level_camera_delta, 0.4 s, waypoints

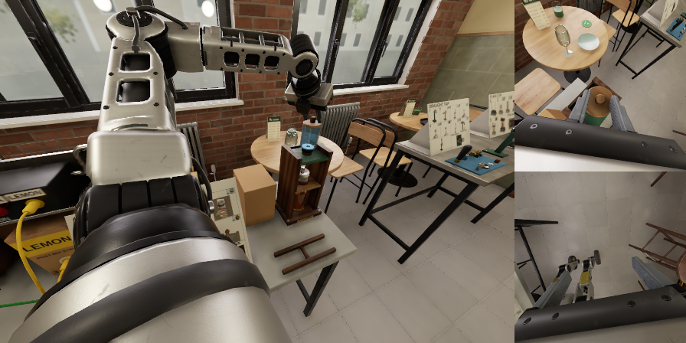R 397 263 -208, 0 100 0, 50 0 -87, 110. L 174 172 535, 40 76 51, 78 0 -62, 36. Base. Head 60 35. Camera 589, 0 58 81, 100 0 0

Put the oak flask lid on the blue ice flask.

L492466490 B500500500 E500500
